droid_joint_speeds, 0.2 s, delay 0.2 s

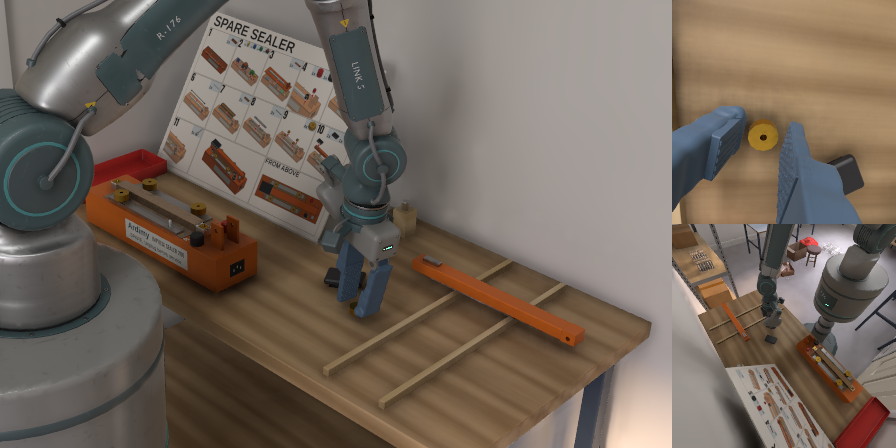R joints 4 49 113 25 21 -24, 523 5 30, 1 15 -99, 6 99 15, 31. Torso joints 255. Base. Camera -418 -1043 895, 58 67 -47, 77 -64 4

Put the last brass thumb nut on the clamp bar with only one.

[0.00, 0.02, -0.01, 0.00, 0.00, -0.02, 0.65, 0.000, 0.000, 0.000, 0.00]
